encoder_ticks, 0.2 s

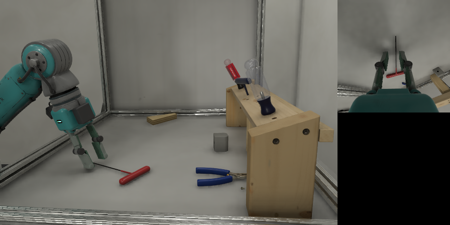R joints 7 12 114 11 -111 28, 836 -28 25, 27 14 -95, 46 85 25, 28. Camera 1086 -569 243, -13 97 -21, 99 13 -4
2131,2181,3343,2169,790,2363,28

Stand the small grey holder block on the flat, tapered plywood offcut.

2130,2183,3352,2167,789,2343,28
